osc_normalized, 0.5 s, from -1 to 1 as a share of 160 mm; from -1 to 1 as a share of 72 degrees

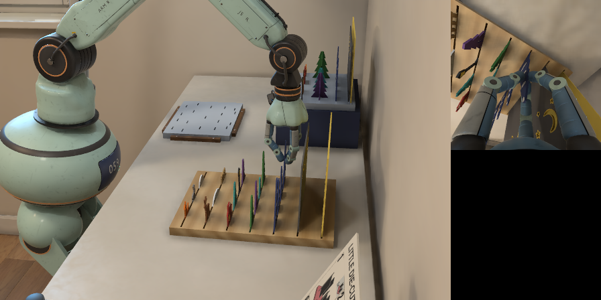R 537 -77 95, 0 0 -100, 100 -1 0, 6, tips 0 -11 147, 9 6 147, -10 6 147. Base. Camera 629 -1349 712, -17 89 -43, 98 17 -3

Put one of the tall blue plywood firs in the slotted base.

[-0.002, 0.002, 0.119, 0.000, 0.000, 0.000, 0.65, 0.000, 0.165, -0.104, -0.160, -0.105, -0.151, 0.195, -0.116, -0.149, 0.000, 0.000, 0.000]
